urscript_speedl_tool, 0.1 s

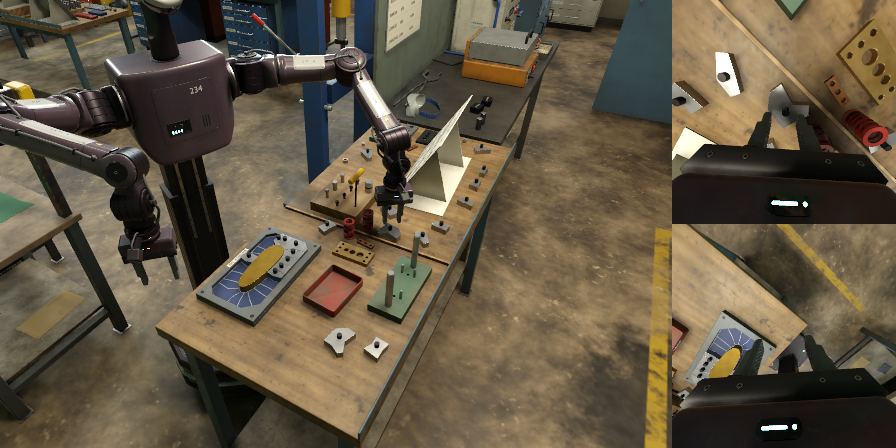R -419 744 730, 1 100 0, -97 1 -24, 59. L 162 901 1123, 0 100 0, -99 0 -14, 35. Base. Camera 1826, -1 63 77, 100 2 0

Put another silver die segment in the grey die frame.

speedl(in_tool([0.000, 0.000, 0.000, 0.00, 0.00, 0.00]), a=5) # right
rq_move(117) # right
speedl(in_tool([-0.001, 0.007, 0.069, -0.07, -0.03, -0.02]), a=5) # left
rq_move(181) # left
set_base([0.000, 0.000, 0.00])
